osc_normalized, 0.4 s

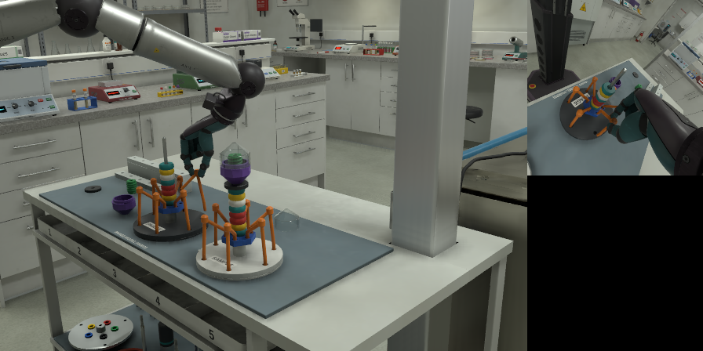R 541 -262 138, -9 0 -100, -34 94 3, 1, tips 16 37 124, 16 60 125, 6 45 62, -10 43 56, -22 42 51. Base. Camera -159 -1251 486, 64 71 -29, 73 -68 -3

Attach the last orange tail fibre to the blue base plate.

[-0.004, -0.001, -0.005, -0.004, -0.009, 0.004, 1.00, 0.000, -0.032, 0.007, -0.007, 0.026, 0.007, 0.000, -0.007, 0.020, 0.001, -0.007, 0.013, 0.002, -0.006, 0.008, 0.000, 0.000, 0.000]
